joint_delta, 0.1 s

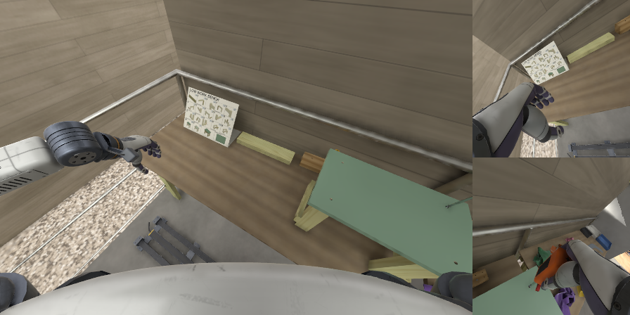R joints 56 114 -66 106 57 -71 97, 326 -715 480, 13 -9 -99, 2 -100 9, 38, tips 11 19 128, 21 72 129, -4 71 135, -10 43 56, -22 42 51. L joints 62 83 -67 134 60 -59 42, 442 292 412, 0 0 -100, -97 26 0, 54, tips 15 -13 125, 21 -81 126, 4 -82 125, -13 -81 122, -27 -84 109. Torso joints 900. Base. Head 0 52. Camera 123 5 845, 62 0 -79, 0 -100 0

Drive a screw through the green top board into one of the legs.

R495488486488498504510485t502517499i500491499m502487498r500500500l500500500 L503490502500498489505499t501500500i501501500r500500500l500500500 B500500500 E499500
